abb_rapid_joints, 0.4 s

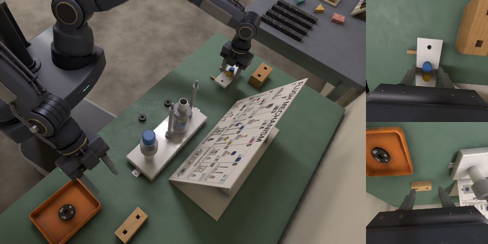R joints -54 30 -55 120 -17 10 29, 498 -198 114, 55 -9 -83, 16 99 0, 55. L joints 22 54 13 48 -31 74 -107, 615 412 48, 0 0 -100, 99 -15 0, 52. Torso joints 404. Base. Camera 714 -297 758, -17 49 -86, 86 50 11
T_ROB_R: MoveAbsJ [-54.2,30.1,-55.3,119.8,-16.9,9.8,28.9], vmax, fine, tool0;
T_ROB_R: g_MoveTo 55.1;
T_ROB_L: MoveAbsJ [22.5,54.3,12.7,48.1,-31.0,74.4,-106.7], vmax, fine, tool0;
T_ROB_L: g_MoveTo 51.6;
Set_torso [404.2];
Set_base [0.0,0.0,0.0];

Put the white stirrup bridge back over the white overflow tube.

T_ROB_R: MoveAbsJ [-54.3,30.1,-55.3,119.8,-16.9,9.8,29.0], vmax, fine, tool0;
T_ROB_L: MoveAbsJ [17.6,45.2,13.3,54.9,-30.0,78.8,-101.7], vmax, fine, tool0;
T_ROB_L: g_MoveTo 41.7;
